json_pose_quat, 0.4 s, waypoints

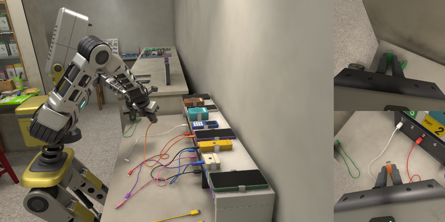R 403 93 142, 31 39 -87, 78 -63 0, 15. L 278 438 17, -6 49 -87, 99 12 0, 15. Base. Camera 393 -988 610, 7 93 -37, 99 -10 -6
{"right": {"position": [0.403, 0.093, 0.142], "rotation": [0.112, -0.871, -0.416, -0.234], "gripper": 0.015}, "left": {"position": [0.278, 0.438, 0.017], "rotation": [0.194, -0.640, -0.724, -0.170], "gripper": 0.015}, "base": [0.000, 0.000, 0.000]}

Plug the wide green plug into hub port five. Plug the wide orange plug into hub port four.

{"right": {"position": [0.456, 0.061, 0.132], "rotation": [0.055, -0.943, -0.216, -0.246], "gripper": 0.000}, "left": {"rotation": [0.193, -0.640, -0.724, -0.169], "gripper": 0.000}}
